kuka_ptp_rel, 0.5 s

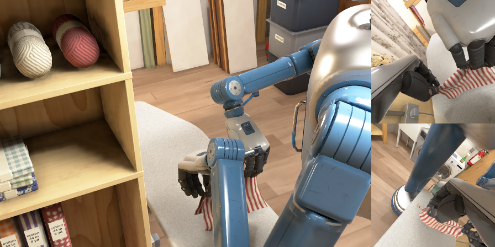R joints 27 56 -53 130 88 -89 -79, 355 -210 1059, 4 -4 -100, -79 62 -5, 0, tips 21 57 177, 31 75 179, 6 71 177, -18 70 173, -39 73 155. L joints 16 22 -55 131 10 -83 27, 465 -68 1058, 4 -4 -100, -78 62 -6, 0, tips 20 -55 176, 31 -70 178, 6 -71 176, -17 -70 172, -39 -73 155. Torso joints 641. Camera 84 985 2028, 32 -78 -54, -93 -36 -5

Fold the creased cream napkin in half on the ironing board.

; hold
